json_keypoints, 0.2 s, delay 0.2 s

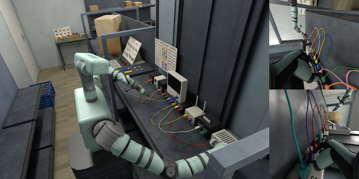R 629 -334 44, 67 6 -74, -6 100 3, 10, tips 17 25 104, 16 58 105, 5 38 53. L 438 257 118, 68 17 -72, -24 97 0, 14, tips 13 -21 104, 13 -58 105, 5 -36 62. Base. Camera -13 -774 882, 27 80 -53, 93 -36 -7
{"right": {"points": [549.4, -341.6, 133.4, 630.3, -349.3, 43.8, 628.6, -318.9, 44.8], "thumb": [17.0, 24.9, 104.1], "index": [15.8, 57.9, 105.2], "middle": [5.2, 37.9, 52.9]}, "left": {"points": [356.7, 237.2, 204.4, 433.7, 273.6, 118.2, 442.0, 241.0, 118.4], "thumb": [12.9, -20.9, 104.0], "index": [12.8, -58.2, 105.1], "middle": [5.5, -36.2, 62.5]}, "base": [0.0, 0.0, 0.000]}

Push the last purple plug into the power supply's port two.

{"right": {"points": [528.8, -338.4, 150.4, 609.9, -349.7, 61.1, 608.5, -316.3, 61.9], "thumb": [14.0, 21.3, 104.1], "index": [13.6, 57.6, 105.2], "middle": [5.2, 36.9, 60.8]}, "left": {"points": [357.2, 237.4, 204.1, 434.2, 273.6, 117.9, 442.4, 240.9, 118.1], "thumb": [12.8, -20.8, 104.0], "index": [12.7, -57.9, 105.1], "middle": [5.1, -36.1, 61.8]}, "base": [-0.2, 0.0, 0.000]}
